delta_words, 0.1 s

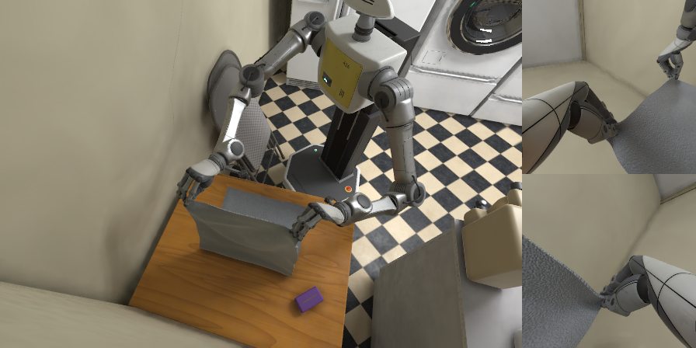R -247 744 355, -56 47 -68, -26 -88 -40, 0, tips 18 45 134, 26 57 137, 5 45 132, -11 51 132. L 87 743 252, -76 26 -59, 40 91 -12, 0, tips 17 -41 135, 22 -55 136, 7 -50 135, -11 -52 132. Camera 1889, -2 86 52, 100 2 0

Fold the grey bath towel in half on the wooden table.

R right 0 tipaway 0 open 1t503525489i495481492m500499499r500501500 L up 1 tipaway 0t504471487i500517493m498506496r500500500
